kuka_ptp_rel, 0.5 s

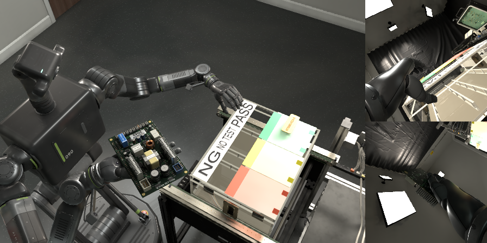R joints 67 30 -33 126 -150 40 44, 440 -49 1503, 32 35 88, 59 65 -47, 28, tips 52 105 74, 27 144 96, 5 153 102, -18 145 97, -40 124 85. L joints -10 38 44 77 123 -66 -84, 390 548 989, 74 -33 -58, -54 24 -81, 84, tips 15 2 124, 21 -96 126, 4 -97 125, -12 -97 121, -28 -97 106. Torso joints 370. Camera 804 -393 2221, -36 50 -79, 85 53 -4

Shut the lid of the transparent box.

R: GRIP(28.6)
R: SET_thumb({thumb_x -2.9, thumb_y 0.6, thumb_z 0.9})
R: SET_little({little_x -0.6, little_y -0.9, little_z -0.5})
L: GRIP(83.8)
